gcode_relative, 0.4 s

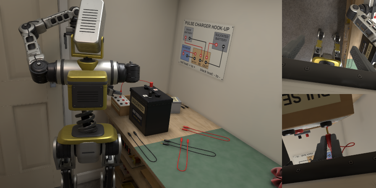R 543 -234 119, 33 -89 -32, 94 34 0, 11. L 397 72 484, 0 0 -100, 0 -100 0, 110. Base. Camera -1110 -7 754, 91 -22 -35, -20 -98 7

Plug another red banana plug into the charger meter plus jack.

T1 G91 G1 X0.1 Y0.4 Z-5.1 A0.0 B0.0 C0.0 S0.4
